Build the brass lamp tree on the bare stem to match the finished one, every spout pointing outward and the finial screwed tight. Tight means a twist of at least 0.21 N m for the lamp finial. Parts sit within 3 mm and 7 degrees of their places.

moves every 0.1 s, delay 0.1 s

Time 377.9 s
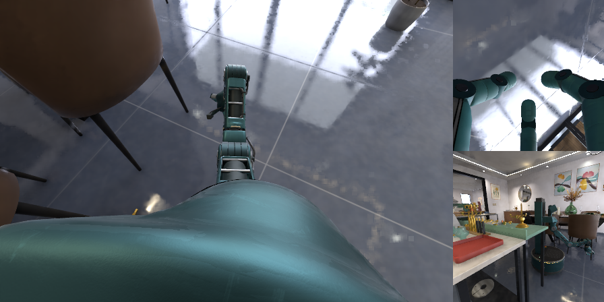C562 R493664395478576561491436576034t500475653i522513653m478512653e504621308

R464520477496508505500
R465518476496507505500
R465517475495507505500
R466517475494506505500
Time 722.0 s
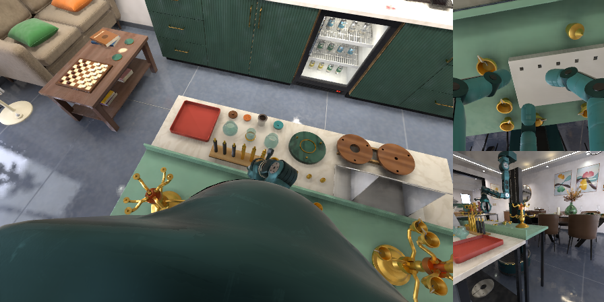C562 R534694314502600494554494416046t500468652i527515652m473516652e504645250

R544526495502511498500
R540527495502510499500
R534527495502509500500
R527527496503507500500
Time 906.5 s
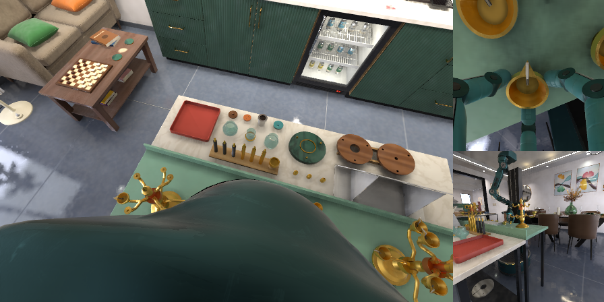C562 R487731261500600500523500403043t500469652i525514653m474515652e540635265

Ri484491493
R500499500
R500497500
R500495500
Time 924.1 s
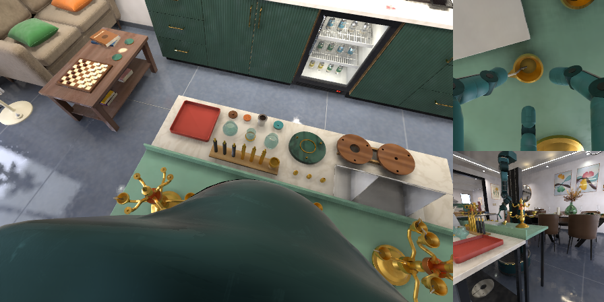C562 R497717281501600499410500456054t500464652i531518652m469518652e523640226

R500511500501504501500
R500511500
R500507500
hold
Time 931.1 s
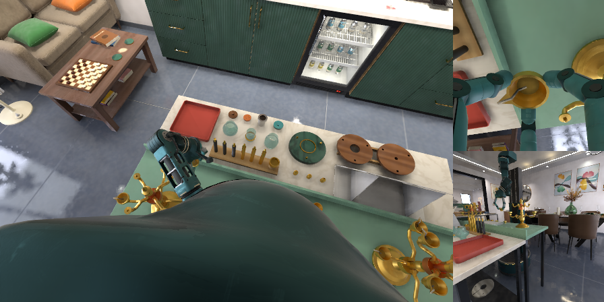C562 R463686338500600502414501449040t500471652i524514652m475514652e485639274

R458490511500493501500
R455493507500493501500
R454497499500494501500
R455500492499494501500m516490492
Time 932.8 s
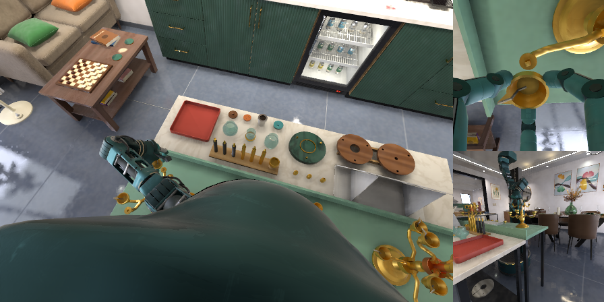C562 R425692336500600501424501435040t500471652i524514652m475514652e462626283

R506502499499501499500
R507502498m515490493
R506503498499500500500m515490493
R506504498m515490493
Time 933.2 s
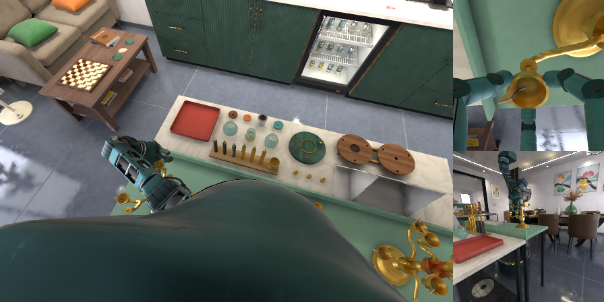C562 R427693336501600500423501436040t500471652i524514652m475514652e463627282

R504503499499500500500m515490493
R503502499m515490493
Rm515489493
Rm515489493
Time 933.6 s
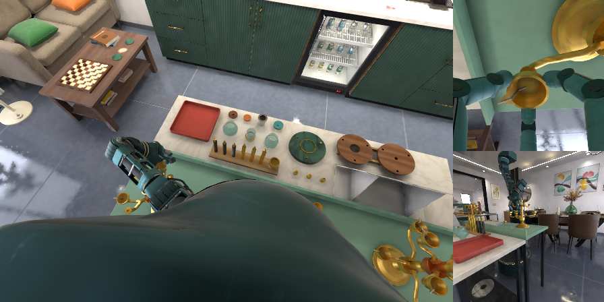C562 R428694335501600499423500436040t500471652i524514652m475514652e464628282

Rm515489493
Rm515489493
Rm515489493
Rm515489493
Rm515489493
R500501499m515489493
R500503499m515489493
R500504499m515489493
R500504500m515489493
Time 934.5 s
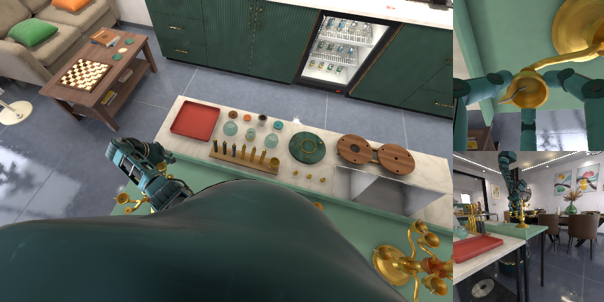C562 R429696335501600499423500436040t500471652i524514652m475514652e464628282

Rm515489493
Rm515489493
Rm515489493
Rm515489493
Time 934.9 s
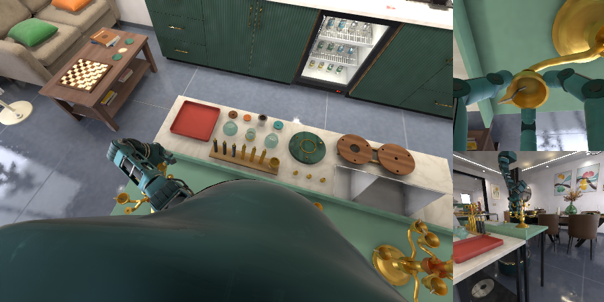C562 R428696335501600499423500436040t500471652i524514652m475514652e464628282

Rm515489493
Rm515489493
Rm515489493
R500501500m515489493
R500502500m515489493
R500503500m515489493
R500503500m515489493
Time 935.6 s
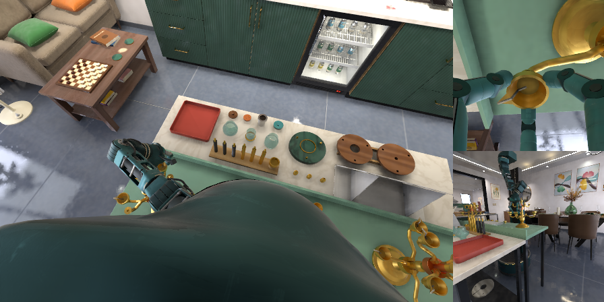C562 R428697335501600499423500436040t500471652i524514652m475514652e464628282

R500503500m515489493
R500502499m515489493
Rm515489493
Ri485492494m515489493
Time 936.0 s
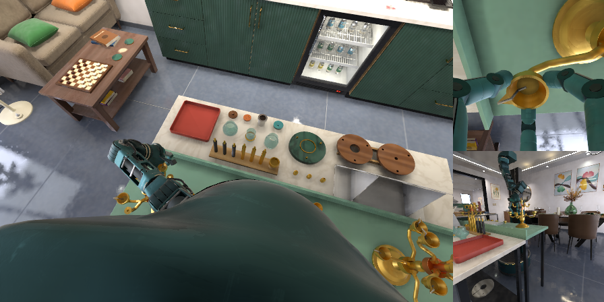C562 R428698335501600499423500436040t500471652i523514652m475514652e463627282

Rm515489493
Rm515489493
Rm515489493
Ri485492494m515489493
Ri485492494m515489493
R501500500i485492494m515489493
R501499500i485492494m515489493
R500498500i485492494m515489493
R500497500m515489493
Rm515489493
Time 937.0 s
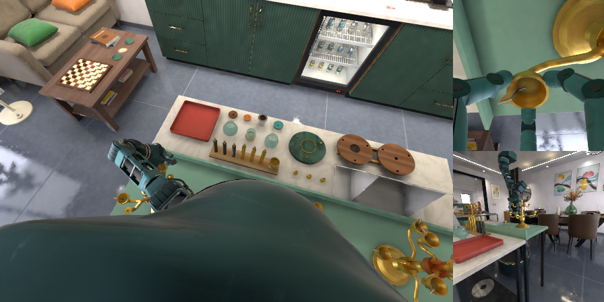C562 R429698335501600499423500436040t500471652i524514652m475514652e464628282

Rm515489493
Rm515489493
Rm515489493
Rm515489493
Rm515489493
R500500500t500509497i488494496m511491495
R500501500t500503499i496498499m504497499
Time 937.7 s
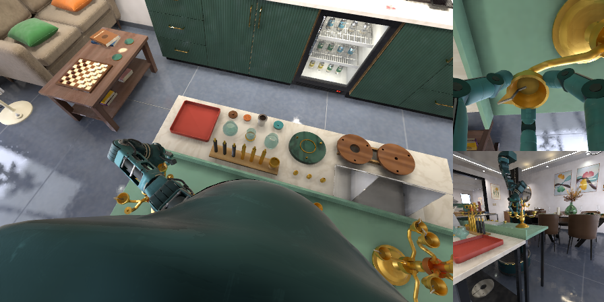C562 R429697335501600499423500436040t500471652i524514652m475514652e464628282

Rt500499500i501500500m499500500
R500500499t500499500
R500500499t500498500i501501500m499501500
Rt500498500i502501500m499501500
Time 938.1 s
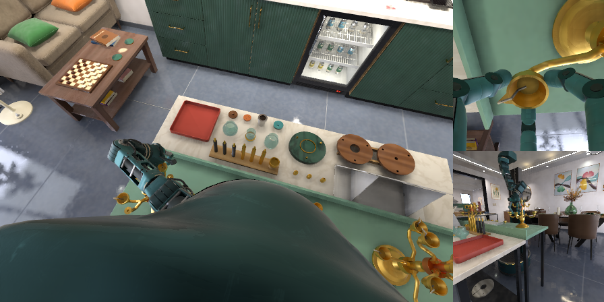C562 R428698335501600499423500436044t500469652i525515653m473515652e464628282

Rt500495500i505503500m496502500
Rt500496500i505503500
Rt500498500
hold
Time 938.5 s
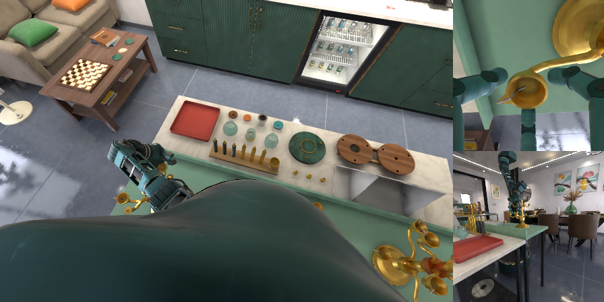C562 R428698335501600499423500436053t500464652i530517653m470517652e464628282

hold
R500494500
R500488500
R500484500
R501484500
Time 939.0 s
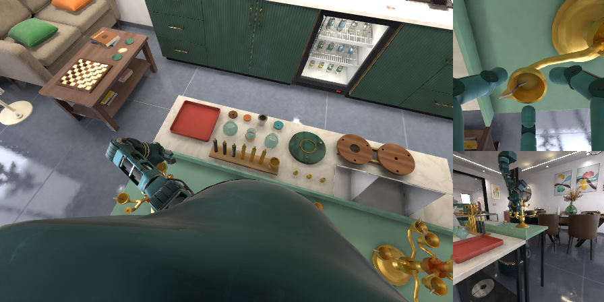C562 R428695335501600499423500436054t500464652i531518653m469518652e464628282

R501485501500502502500
R502488502501505504500
R503490503501508506500
R504490504502510507500
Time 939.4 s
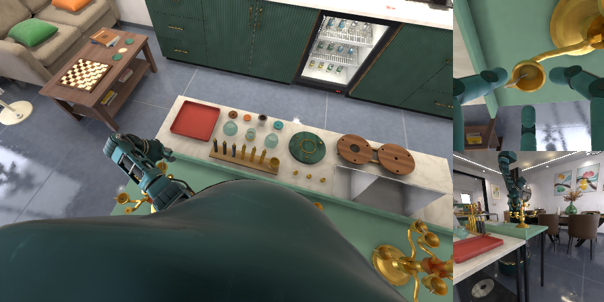C562 R429689335497600500420498440054t500464652i531518653m469518652e466629281

R506490505502511509500
R508490506502513510500
R511490508503514511500
R514490508504514511500
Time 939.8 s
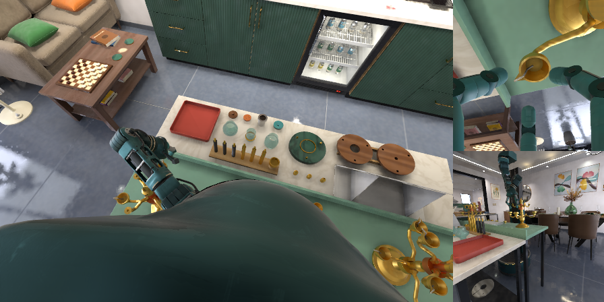C562 R431685338484599505412488454054t500464652i531518653m469518652e470632280

R516491508504515511500
R518493509503515511500
R521495509503515510500
R523496508503515510500
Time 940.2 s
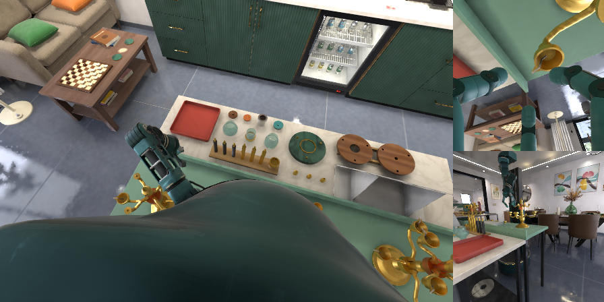C562 R437681342471594515407475472054t500464652i531518653m469518652e478635278

R525497506504516509500
R526498504503516509500
R527499503503516509500
R528500503503517508500
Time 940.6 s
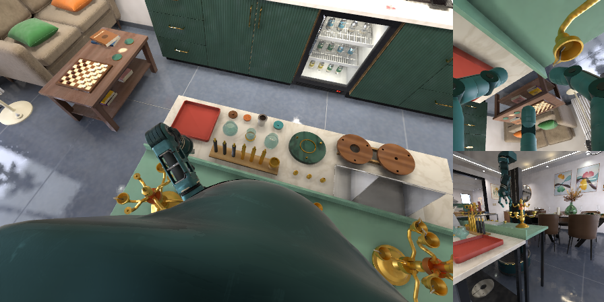C562 R448680344463589527407464492054t500464652i531518653m469518652e486639274

R528501502502517508500
R528501502502517507500
R529500501502517507500
R529500500502517507500
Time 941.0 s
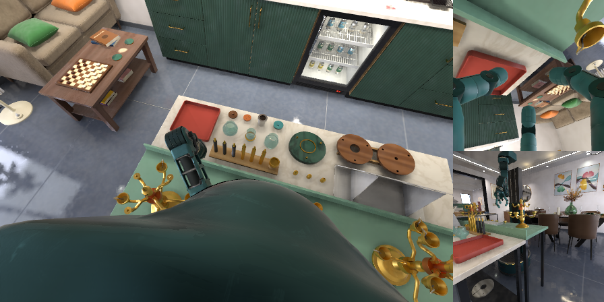C562 R459680346461584539412454512054t500464652i531518653m469518652e493642269

R530501499501517507500
R529501499501518506500
R529501498501518506500
R529501497501518506500
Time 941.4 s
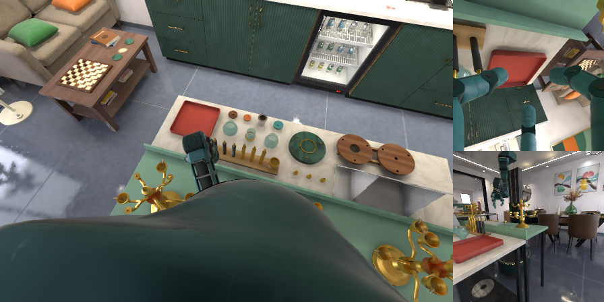C562 R471680346465579550423445533054t500464652i531518653m469518652e498643263

R529501497501518506500
R529502497501518505500
R528502496501517505500
R528502496501517505500
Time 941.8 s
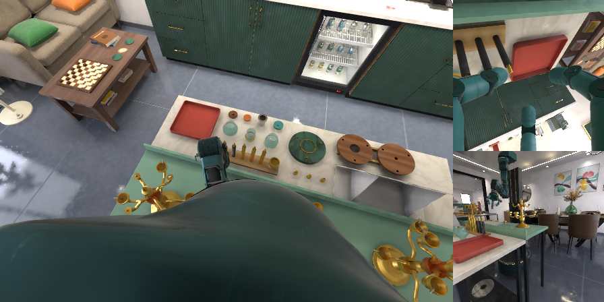C562 R484681345472576559438439549054t500464652i531518653m469518652e501644258

R529502496500518505500
R529502496500518505500
R527501495501518505500
R526501494501518505500
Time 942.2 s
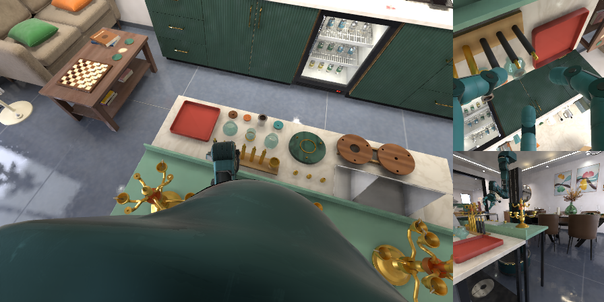C562 R496681343482574565457434562054t500464652i531518653m469518652e502645253

R527500493501518505500
R527500494500518505500
R527500494501518505500
R526502494501518505500
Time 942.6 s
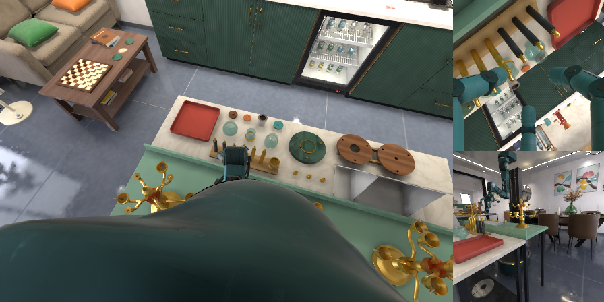C562 R507681341494572569480431570054t500464652i531518653m469518652e503645250

R526502494501519505500
R526500494500518505500
R526499493500518505500
R523500493501517504500
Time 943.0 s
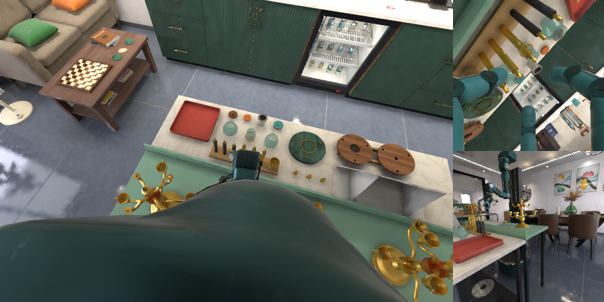C562 R518682338507571570504430571054t500464652i531518653m469518652e503645248

R514500496501511502500
hold
R501500500
R500500500500500500500
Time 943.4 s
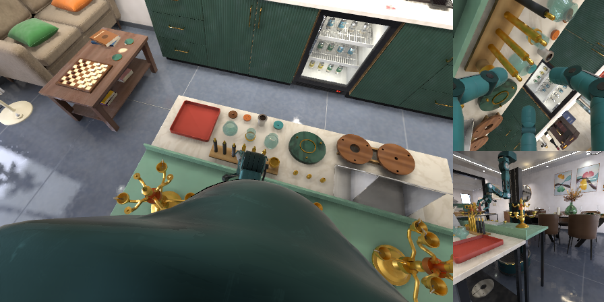C562 R524681337514571569515429569054t500464652i531518653m469518652e503645247

R502500499500501501500
R510500497500507502500
R520500495501514504500
R525499493501518505500
R526499492501518505500
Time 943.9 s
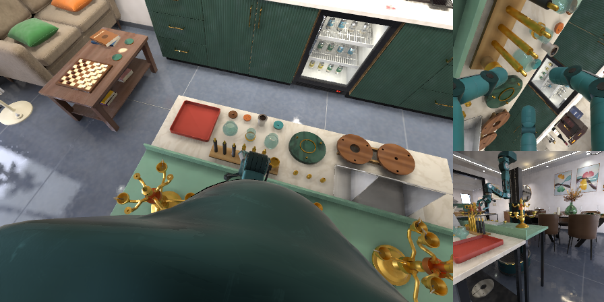C562 R528682335519571568524430567054t500464652i531518653m469518652e503645247

R526500491501518505500
R525501491501518505500
R524501492501518505500
R523501492501518505500
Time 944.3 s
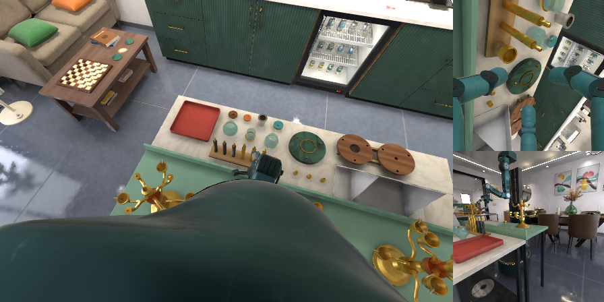C562 R540682331532572562548432555054t500464652i531518653m469518652e503645248

R524501492501518505500
R524501491501518505500
R524502491501518505500
R525502491501518505500
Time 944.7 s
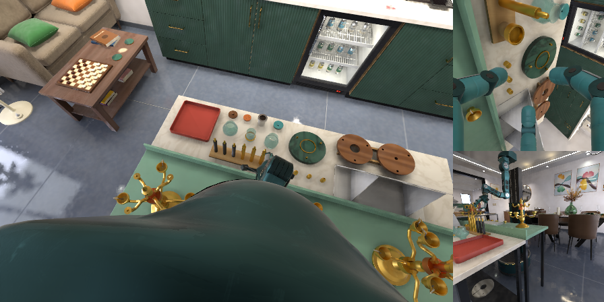C562 R549682328540574555563435542054t500464652i531518653m469518652e504645250

R525502491501518505500
R524502490501518505500
R524502490501518506500
R524502489501518506500
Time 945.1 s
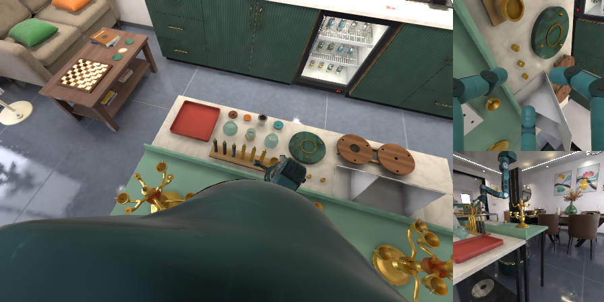C562 R559683324547576544576440523054t500464652i531518653m469518652e506645252

R524502489501518506500
R524502489501518506500
R524502489501517506500
R525502488501517507500
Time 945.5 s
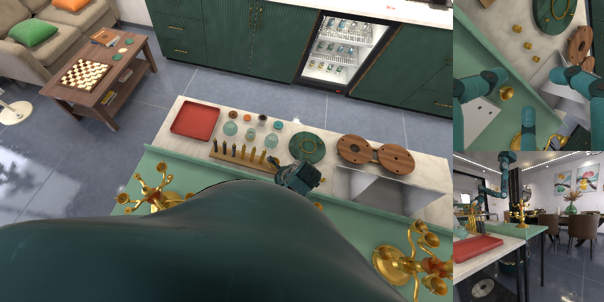C562 R569684319550580533585447501054t500464652i531518653m469518652e510644255

R525502488501517507500
R524503489500517507500
R523504489500517507500
R523504489501517508500
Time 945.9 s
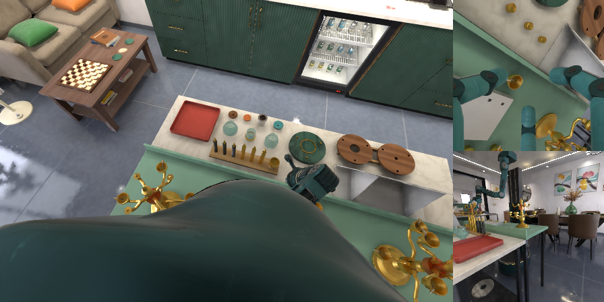C562 R580685314548585522587456479054t500464652i531518653m469518652e516643258

R524504489501517508500
R523504489501517508500
R522505490501517508500
R521506490501517509500
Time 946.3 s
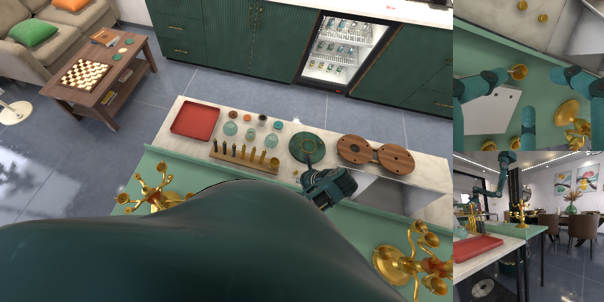C562 R589687309542590512584466458054t500464652i531518653m469518652e524641261

R520506490501516509500
R519507489501516509500
R517508490502516509500
R515508491502516510500
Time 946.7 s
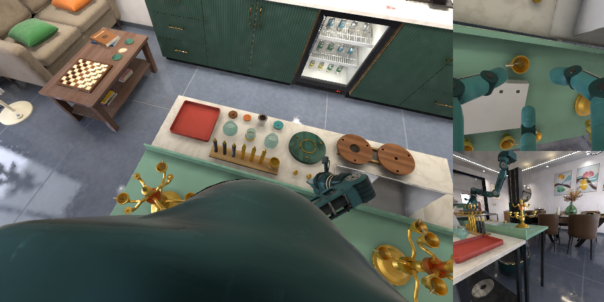C562 R597690305532595504575477438054t500464652i531518653m469518652e533638263

R514508492501516510500
R512508492501515510500
R510509493501515510500
R508509494502515510500
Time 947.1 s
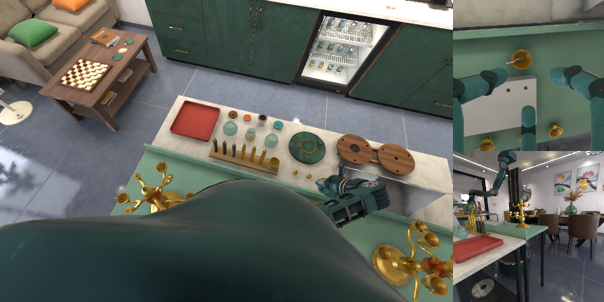C562 R602694301518598500562488422054t500464652i531518653m469518652e541634263

R506509496501513509500
R503509497501511508500
R502508498501509507500
R501508498501507505500
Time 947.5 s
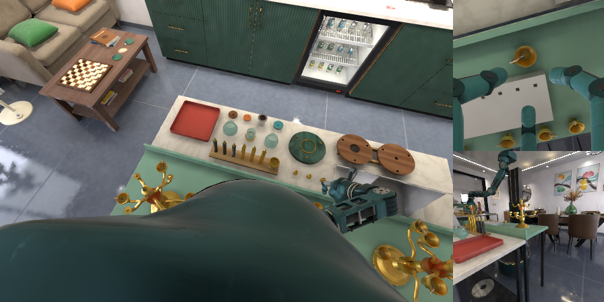C562 R605698299505600499547497412054t500464652i531518653m469518652e548631263

R500509500500504502500
R499511500
R500507500500500500500
R500503500
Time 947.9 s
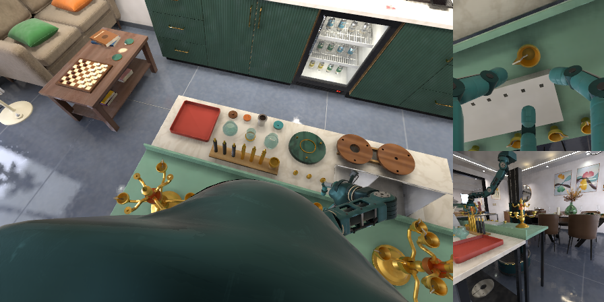C562 R605702299500600500541500409054t500464652i531518653m469518652e550629263

hold
hold
R500500500
R500504500e500504500
R500512500e500512500
